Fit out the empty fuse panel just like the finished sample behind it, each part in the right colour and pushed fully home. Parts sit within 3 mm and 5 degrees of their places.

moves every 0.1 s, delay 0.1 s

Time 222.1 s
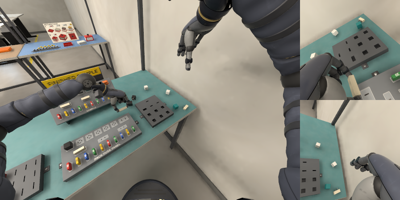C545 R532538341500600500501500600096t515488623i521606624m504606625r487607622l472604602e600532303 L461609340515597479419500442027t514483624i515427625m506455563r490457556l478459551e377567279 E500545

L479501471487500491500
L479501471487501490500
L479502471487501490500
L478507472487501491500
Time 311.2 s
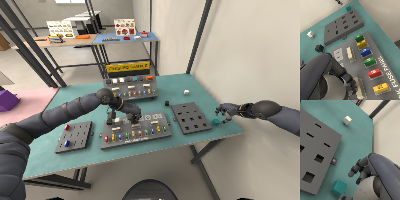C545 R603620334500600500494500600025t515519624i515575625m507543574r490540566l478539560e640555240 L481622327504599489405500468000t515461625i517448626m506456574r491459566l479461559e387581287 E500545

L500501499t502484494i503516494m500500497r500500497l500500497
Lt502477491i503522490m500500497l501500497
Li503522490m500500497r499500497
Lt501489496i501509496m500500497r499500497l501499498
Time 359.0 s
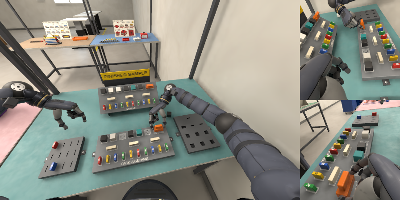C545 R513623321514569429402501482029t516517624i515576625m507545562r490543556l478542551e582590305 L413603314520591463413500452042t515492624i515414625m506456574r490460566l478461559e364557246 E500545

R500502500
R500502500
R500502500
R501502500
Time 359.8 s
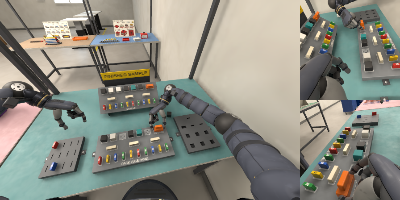C545 R513624322514569429402501482029t516517624i516576625m507545562r490543556l478542551e582590305 L413603314520591463413500452042t515492624i515414625m506456574r490460566l478461559e364557246 E500545

R500502500t501526494i502474493m500500501
R500504500t502531492i503469491
R500505500t502532491i504468490
R501506499
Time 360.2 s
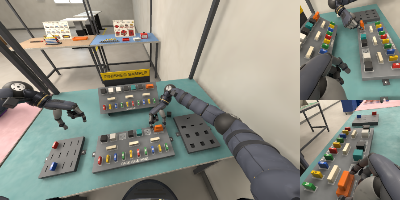C545 R513625322514569429402501482028t516517624i515576625m507545563r490543556l478542551e581591305 L413603314520591463413500452042t515492624i515414625m506456574r490460566l478461559e364557247 E500545

R501506499500500500500
R500505500
R500505499
hold
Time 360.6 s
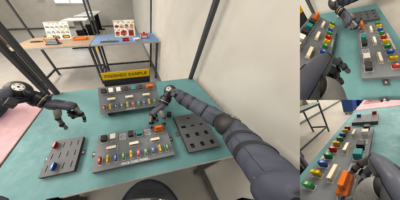C545 R513626322514569429402500481028t517517624i516576625m507545563r490543556l478542551e581591305 L413603314520591463413500452042t515492624i515414625m506456574r490460566l478461559e364557247 E500545

hold
R501505499
R501507499
R500508499
R500509499
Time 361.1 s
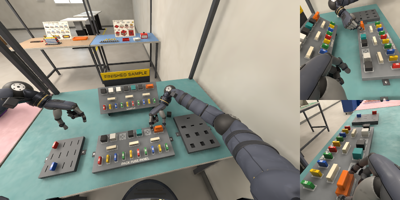C545 R513626322514569429402500481028t518518624i517576625m507545563r490543556l478542551e581591305 L413603314520591463413500452042t515492624i515414625m506456574r490460566l478461559e364557247 E500545

R501509499t498532491m500500499
R501509499
R500509499
R500510499
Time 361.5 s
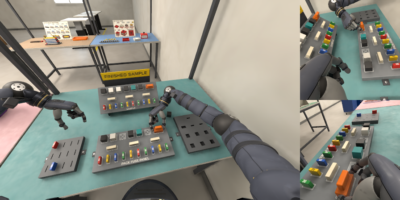C545 R513628322514569429402500481028t518517624i517575625m507545562r490543556l478542551e580592305 L413603314520591463413500452042t515492624i515414625m506456574r490460566l478461559e364557247 E500545

R501511499t500533491
R501512499
hold
hold
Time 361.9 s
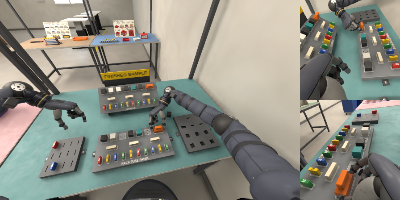C545 R513628323513569429402500481028t520517624i518575625m507545562r490543556l478542551e580592305 L413603314520591463413500452042t515492624i515414625m506456574r490460566l478461559e364557247 E500545

R501512498
R501513498e502502499
R501514498
R501514498
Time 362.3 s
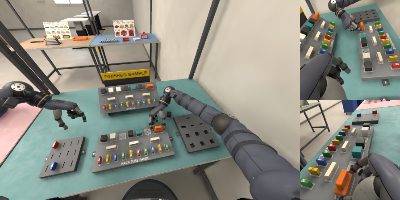C545 R513628323514569429402500481028t521517624i518575625m507545562r490543556l478542551e580591305 L413603314520591463413500452042t515492624i515414625m506456574r490460566l478461559e364557247 E500545

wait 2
R501510498
R501507498
R501504498
R501501498
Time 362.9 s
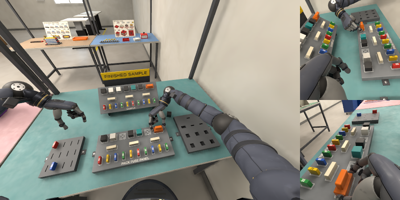C545 R513628322514569429402500481028t521517624i518575625m507545562r490543556l478542551e580591305 L413603314520591463413500452042t515492624i515414625m506456574r490460566l478461559e364557247 E500545

R501499498
R501497499
R501497499
hold
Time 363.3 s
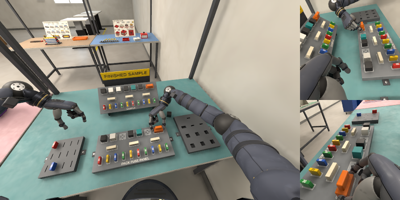C545 R513627321514569429402501481028t517517624i516575625m507545562r490543556l478542551e581591304 L413603314520591463413500452042t515492624i515414625m506456574r490460566l478461559e364557246 E500545

Rt503532491
hold
Rt502525494i502476494
R500500500t501509499i501492499
R500501500t500499500i500501500
Rt500498500i501502500
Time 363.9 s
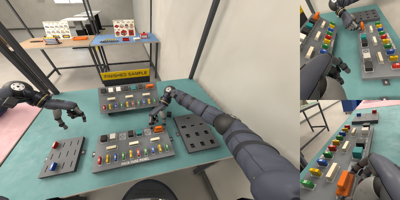C545 R513627322514569429402500482030t517516624i515577625m507545562r490543556l478542551e581591305 L413603314520591463413500452042t515492624i515414625m506456574r490460566l478461559e364557246 E500545

Rt500497500i501503500
Rt500496500i500503500
Rt499493500i500507500m500499505r500498504l500499501
Rt499495500i500504500m500498507r500499503l500498505
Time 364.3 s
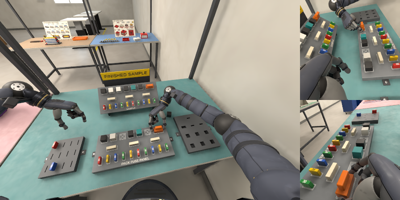C545 R513627322514569429402501482037t516511624i516581625m507545563r490543557l478541551e581591305 L413603314520591463413500452042t515492624i515414625m506456574r490460566l478461559e364557246 E500545

Rt499498500i500502500m500499508r500498507l500499504
Rm499500506r500500504l500499503
R500494500t499501500i499500500m499500505r500500504l500500502
R501486500r500500502
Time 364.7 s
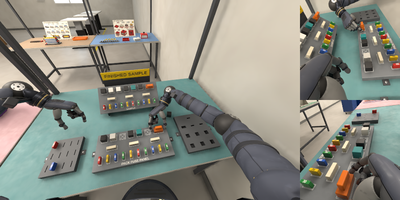C545 R513627321514569429402501482040t516509624i516584625m506543572r490541562l478540556e581591305 L413603314520591463413500452042t515492624i515414625m506456574r490460566l478461559e364557246 E500545

R502478505504502501500m500500502r500500502l501500502
R504472510508504501500r500500502
R506473514511505502500r500500502l500500502
R507478516512505502500r500499501e517484501
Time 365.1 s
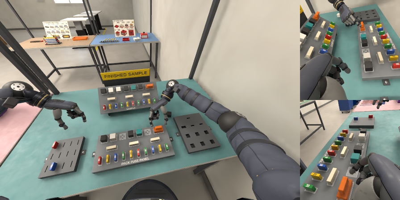C545 R514616326509576436401501486039t515510624i515584625m506543574r490541565l479540558e586586305 L413603314520591463413500452042t515492624i515414625m506456574r490460566l478461559e364557246 E500545

R510488515513506501500r500499501l500500501e519487498
R513496515514506500500l501499501
R515500514514506500500
R515500513514506500500
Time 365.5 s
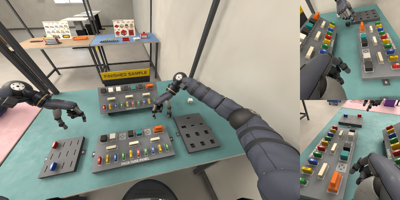C545 R519613333504588453400502495039t515510624i515584625m506543574r490540566l479539560e594581303 L413602314520591463413500452042t515492624i515414625m506456574r490460566l478461559e364557246 E500545

R514501513514506501500
R514501514513506501500
R515501514513506500500
R514501513514505500500
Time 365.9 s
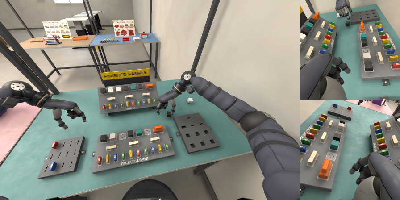C545 R525614340500596471400501505039t515510624i515584625m506543574r490540566l479539560e602580299 L413602314520591463413500452042t515492624i515414625m506456574r490460566l478461559e364557246 E500545

R514503513514505500500
R513506513514506500500
R511509512513505499500
R509511511511504499500
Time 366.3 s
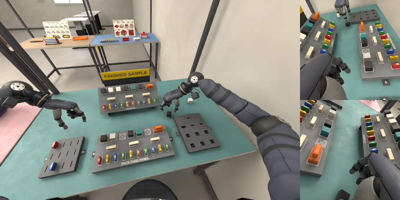C545 R531616346499600492401500513039t515510624i515584625m506543574r490540566l479539560e609580294 L413602314520591463413500452042t515492624i515414625m506456574r490460566l478461559e364557246 E500545

R507510509508504499500
R504507505505503499500
R502504502
R501502501501500500500
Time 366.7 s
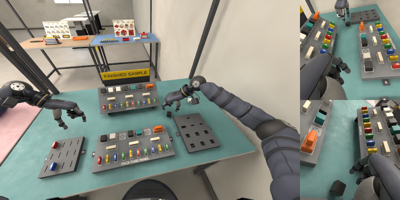C545 R533620349500600500401500517039t515510624i515584625m506543574r490540566l479539560e611581292 L413602314520591463413500452042t515492624i515414625m506456574r490460566l478461559e364557246 E500545

hold
hold
R500503499t500503500i500496500
R500506499t500504500i500495500
R500511499t500504500i500495500
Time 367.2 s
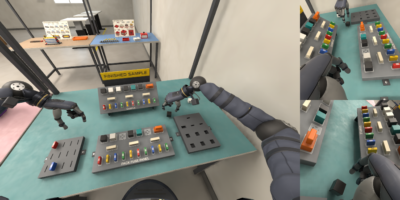C545 R533621349500600500401500517037t515511624i515582625m506543574r490540566l479539560e611582292 L413602314520591463413500452042t515492624i515414625m506456574r490460566l478461559e364557246 E500545

R500514499t500504500i500495500
R500514499t500504500i500495500e501502498
R501512499
R501508499t500504500
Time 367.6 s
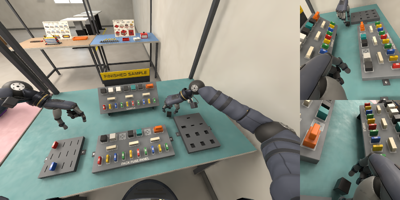C545 R533626349500600500401500517029t515516624i515576625m506543574r490540566l479539560e611583291 L413602314520591463413500452042t515492624i515414625m506456574r490460566l478461559e364557246 E500545

R500506499t501506499i501493499m500500499r500500499l500500499
Rt500502500i500499500m500501500r499500500l500501500
Rt500506499i501494499m500500499r500500499l500500499
Rt500499500i500503500m500500501r500500501l500500501
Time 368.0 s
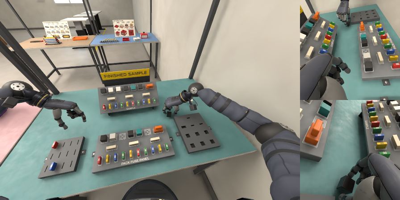C545 R533629349500600500401500517023t515520624i515572625m506544574r490540566l479539559e611584290 L413602314520591463413500452042t515492624i515414625m506456574r490460566l478461559e364557246 E500545

Rr501500500
Rt499502501i499498501r500500501
Rt500504501i500497501r499500500
Ri500496500
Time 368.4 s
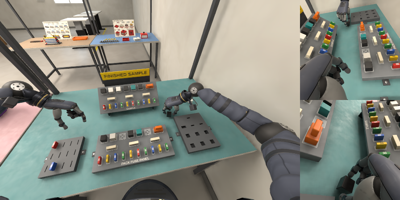C545 R533628349500600500401500517020t515522625i515571626m506543574r490540567l479539560e611584290 L413602314520591463413500452042t515492624i515414625m506456574r490460566l478461559e364557246 E500545

Rt500506500i500494500
Rt500506500
Rt500506500i500495500r501500500
Rt500502499i500497499
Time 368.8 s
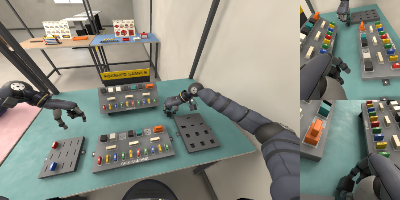C545 R533628349500600500401500517013t515527625i515567626m506543574r490540566l479539560e611584290 L413602314520591463413500452042t515492624i515414625m506456574r490460566l478461559e364557246 E500545

Rt501507498i501492498m500500499r500500498l500500498
Rt501511496i502488496m500500497r500500497l501500497
Rt501514496i502487496r500500497
Rm500500497r500500497l501501497
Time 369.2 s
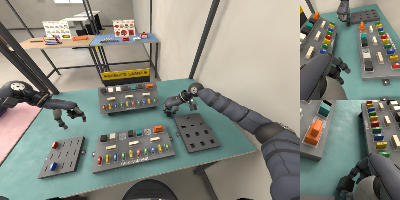C545 R533628349500600500401500517012t515528624i516566625m506544572r490540564l479539558e611584290 L413602314520591463413500452042t515492624i515414625m506456574r490460566l478461559e364557246 E500545

Rm500500497r500500497
Rm500500497r500500497l500500498
Rm500500497r500500497l500500498
hold
R500499500m500500497r500501497l500501498
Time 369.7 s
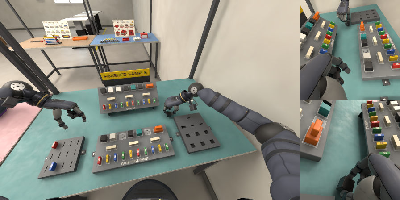C545 R533628349500600500401500517012t515528624i516566625m506544568r490540560l479540554e611584290 L413602314520591463413500452042t515492624i515414625m506456574r490460566l478461559e364557246 E500545

R500492500
R500483500500501500500m500500497r500501498l500501498
R498476499500502500500
R495473497500504500500m500501498r499501499
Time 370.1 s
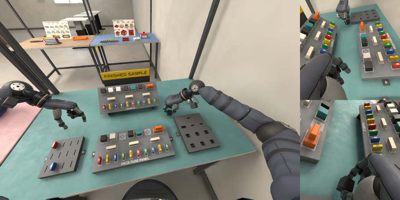C545 R533622349500600500402500518012t515528624i516566625m506544565r490541557l478541552e611582291 L413602314520591463413500452042t515492624i515414625m506456574r490460566l478461559e364557246 E500545

R489478495500509500500
R484487492499514500500
R481491491500516500500m500501499r500501499l500501499
R481491491500516500500
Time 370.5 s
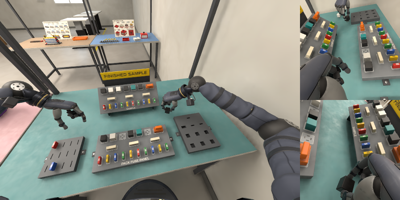C545 R526615346500600500407500536012t515528624i516566625m506545563r490542557l478541552e611580292 L413602314520591463413500452042t515492624i515414625m506456574r490460566l478461559e364557246 E500545

R481491491500516500500
R481492491500516500500
R481492490500517500500
R481492490500517500500
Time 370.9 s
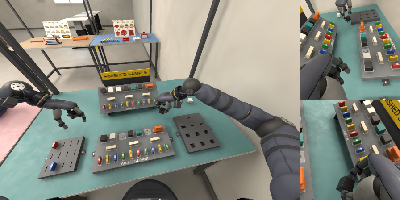C545 R518612342500600500418500557013t515528624i516566625m506545563r490542556l478542551e609580295 L413602314520591463413500452042t515492624i515414625m506456574r490460566l478461559e364557246 E500545

R482495487500516500500
R484499484500516500500
R485500483500516500500e487503508
R485500483500516500500e484503509
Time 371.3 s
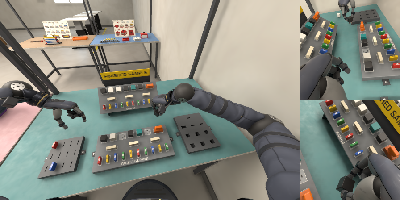C545 R511610335500600500434500575013t515528624i516566625m506545563r490542556l478542551e603581298 L413602314520591463413500452042t515492624i515414625m506456574r490460566l478461559e364557246 E500545

R485500483500517500500e481505510
R484501482500517500500
R485500482500516500500
R485500483500516500500
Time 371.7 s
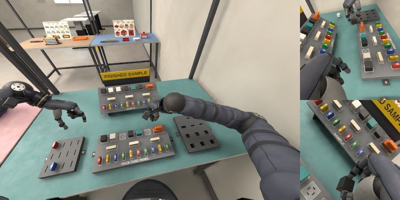C545 R504611328500600500455500589013t515528624i516566625m506545563r490542556l478542551e594584302 L413603314520591463413500452042t515492624i515414625m506456574r490460566l478461559e364557246 E500545

R486504482500516499500
R487508482500516500500
R491514484500513500500
R495518486500510500500
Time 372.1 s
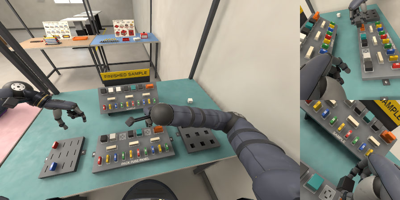C545 R499614321500600501476499597013t515528624i516566625m506545563r490542556l478542551e583590305 L413603314520591463413500452042t515492624i515414625m506456574r490460566l478461559e364557246 E500545

R498517492500506500500
R500513497
R500508500
Rt502513497i501488497r500501500
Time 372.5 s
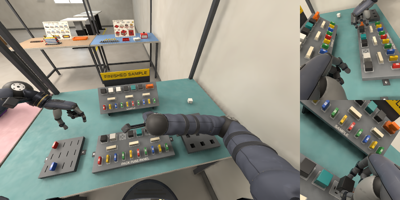C545 R498620318500600501482499598013t515528624i516566625m506545563r490542556l478542551e581593303 L413603314520591463413500452042t515492624i515414625m506456574r490460566l478461559e364557246 E500545

hold
hold
R501501499
R501503499
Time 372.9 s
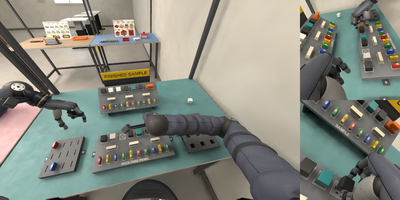C545 R498620318500600501482499598013t516528624i515566625m506545563r490543556l478542551e581593303 L413603314520591463413500452042t515492624i515414625m506456574r490460566l478461559e364557246 E500545

R500505498500501500500
R500504498e499499501
R500502499
hold
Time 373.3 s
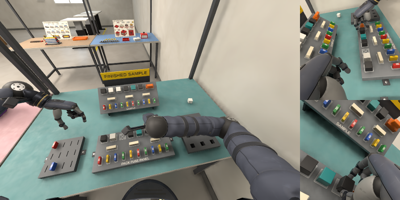C545 R498622318500600501482499598012t516528624i515566625m506545563r490543556l478542551e581593303 L413603314520591463413500452042t515492624i515414625m506456574r490460566l478461559e364557246 E500545

hold
R501500499500499499500
R501500499500498499500
hold
hold
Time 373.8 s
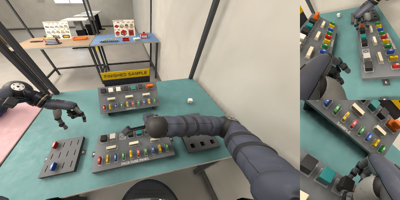C545 R499622318501600501481500598012t516528624i515566625m506545563r490543556l478542551e582593303 L413603314520591463413500452042t515492624i515414625m506456574r490460566l478461559e364557246 E500545

R500500500501498501500
hold
R500500499
hold
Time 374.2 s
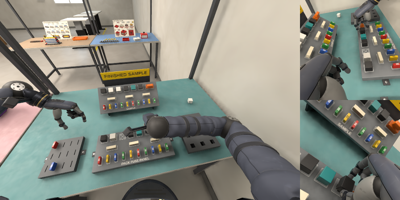C545 R498622318500600502479499598012t516528624i515566625m506545563r490543556l478542551e582593303 L413603314520591463413500452042t515492624i515414625m506456574r490460566l478461559e364557246 E500545

hold
hold
R500500500500499500500
R500500500499499500500t500512497i502487497
hold
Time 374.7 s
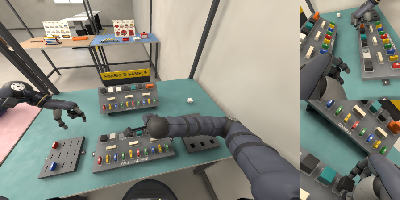C545 R498622317500600501478499598013t516528624i515566625m506545563r490543556l478542551e582593303 L413603314520591463413500452042t515492624i515414625m506456574r490460566l478461559e364557246 E500545

R500501500
R500502500
R500502500
R500502500
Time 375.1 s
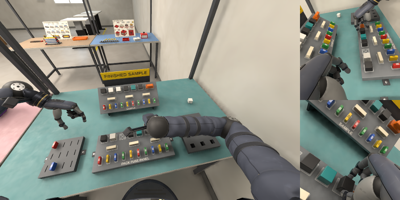C545 R498623318500600501478499598013t515528624i515566626m506545563r490543556l478542551e583593303 L413603314520591463413500452042t515492624i515414625m506456574r490460566l478461559e364557246 E500545

R500503500
hold
hold
R501503500t501516496i502484495
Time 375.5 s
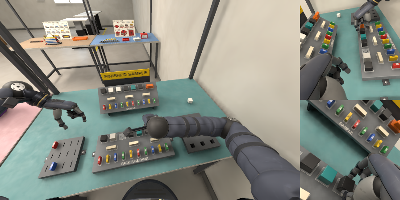C545 R498623318500600501478499598013t515528624i515566626m506545563r490543556l478542551e583593303 L413603314520591463413500452042t515492624i515414625m506456574r490460566l478461559e364557247 E500545

R501504500t502525491i504475490m500499501l500500501
R500506500t503530488i505470487
R500506500t503531488
R500506500m500501500l501500500
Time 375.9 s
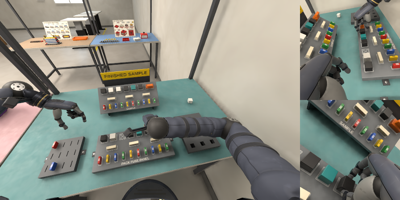C545 R498624318500600501478499598011t516529624i517565625m506544563r490543556l478542552e583594303 L413602314520591463413500452042t515492624i515414625m506456574r490460566l478461559e364557247 E500545

R500508500
R500509500
R499510500
R499511500
